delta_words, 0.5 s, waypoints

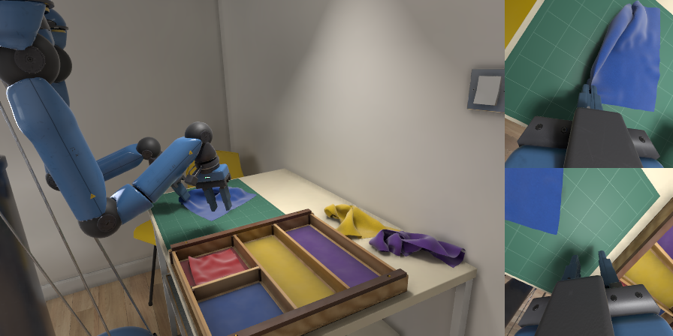R -121 410 933, 17 98 9, 95 -14 -28, 36. L -273 453 1137, 36 89 29, 71 -5 -70, 2. Base. Camera 1286, -2 31 95, 100 7 0

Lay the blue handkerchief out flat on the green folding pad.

R left 16 down 13 away 52 tipnear 6 ccw 31 tipleft 3 L right 0 close 2 B500500500
